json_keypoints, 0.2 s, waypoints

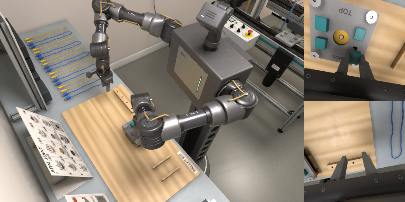R 421 -352 156, 0 0 -100, 12 -99 0, 38. L 361 -8 96, 0 0 -100, -15 99 0, 24. Base. Camera 715 571 1250, -35 -51 -79, -87 49 7
{"right": {"points": [420.1, -352.1, 276.0, 417.1, -323.6, 156.0, 424.1, -380.9, 156.1]}, "left": {"points": [360.6, -8.5, 216.1, 357.2, 13.1, 96.1, 363.9, -30.1, 96.1]}, "base": [0.0, 0.0, 0.000]}

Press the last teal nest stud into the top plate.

{"right": {"points": [420.6, -351.6, 276.1, 417.4, -323.1, 156.0, 424.5, -380.4, 156.1]}, "left": {"points": [356.9, -9.8, 202.8, 355.3, 0.2, 82.8, 357.9, -19.8, 82.8]}}
